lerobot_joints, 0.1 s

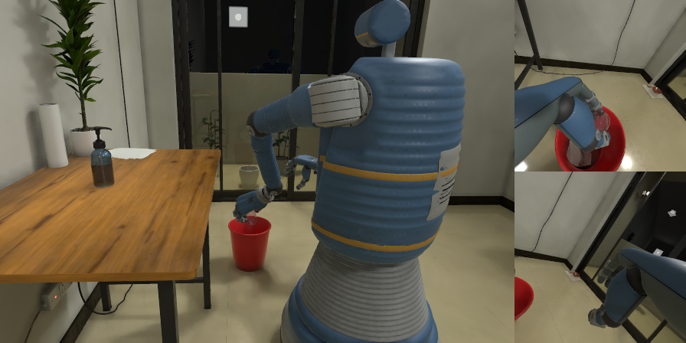R joints 49 68 85 112 -29 56 -65, 655 -441 463, 50 -6 -86, 85 -12 51, 80, tips 26 22 198, 37 127 200, 7 128 200, -22 129 194. L joints 77 -20 26 61 -139 -45 -160, 738 -162 329, 38 -56 -74, -68 -71 20, 48, tips 27 -37 198, 37 -111 200, 7 -111 200, -22 -106 194. Torso joints 15. Camera -422 1088 1100, 63 -71 -30, -74 -67 2
{"right_j1.pos": 48.8, "right_j2.pos": 67.8, "right_j3.pos": 84.8, "right_j4.pos": 111.5, "right_j5.pos": -28.5, "right_j6.pos": 55.6, "right_j7.pos": -64.6, "right_grip.pos": 52, "right_thumb_x.pos": 26.3, "right_thumb_y.pos": 21.5, "right_thumb_z.pos": 198.0, "right_index_x.pos": 36.9, "right_index_y.pos": 127.5, "right_index_z.pos": 200.2, "right_middle_x.pos": 7.4, "right_middle_y.pos": 127.9, "right_middle_z.pos": 199.8, "right_ring_x.pos": -21.9, "right_ring_y.pos": 128.5, "right_ring_z.pos": 193.9, "left_j1.pos": 77.4, "left_j2.pos": -19.7, "left_j3.pos": 25.6, "left_j4.pos": 60.7, "left_j5.pos": -138.7, "left_j6.pos": -44.7, "left_j7.pos": -160.5, "left_grip.pos": 31, "left_thumb_x.pos": 26.8, "left_thumb_y.pos": -37.5, "left_thumb_z.pos": 197.9, "left_index_x.pos": 37.3, "left_index_y.pos": -110.7, "left_index_z.pos": 199.7, "left_middle_x.pos": 7.2, "left_middle_y.pos": -111.3, "left_middle_z.pos": 199.6, "left_ring_x.pos": -21.6, "left_ring_y.pos": -106.0, "left_ring_z.pos": 193.6, "t1.pos": 15.2}

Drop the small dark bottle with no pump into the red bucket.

{"right_j1.pos": 48.8, "right_j2.pos": 67.9, "right_j3.pos": 84.8, "right_j4.pos": 111.5, "right_j5.pos": -28.6, "right_j6.pos": 55.6, "right_j7.pos": -64.5, "right_grip.pos": 52, "right_thumb_x.pos": 26.1, "right_thumb_y.pos": 21.6, "right_thumb_z.pos": 198.0, "right_index_x.pos": 36.9, "right_index_y.pos": 127.5, "right_index_z.pos": 200.1, "right_middle_x.pos": 6.9, "right_middle_y.pos": 128.2, "right_middle_z.pos": 200.1, "right_ring_x.pos": -22.2, "right_ring_y.pos": 129.2, "right_ring_z.pos": 193.4, "left_j1.pos": 73.7, "left_j2.pos": -20.4, "left_j3.pos": 24.1, "left_j4.pos": 56.1, "left_j5.pos": -139.0, "left_j6.pos": -44.1, "left_j7.pos": -160.7, "left_grip.pos": 21, "left_thumb_x.pos": 28.9, "left_thumb_y.pos": -61.9, "left_thumb_z.pos": 192.7, "left_index_x.pos": 36.9, "left_index_y.pos": -95.2, "left_index_z.pos": 196.4, "left_middle_x.pos": 7.7, "left_middle_y.pos": -101.5, "left_middle_z.pos": 196.7, "left_ring_x.pos": -21.7, "left_ring_y.pos": -106.7, "left_ring_z.pos": 193.7, "t1.pos": 14.9}
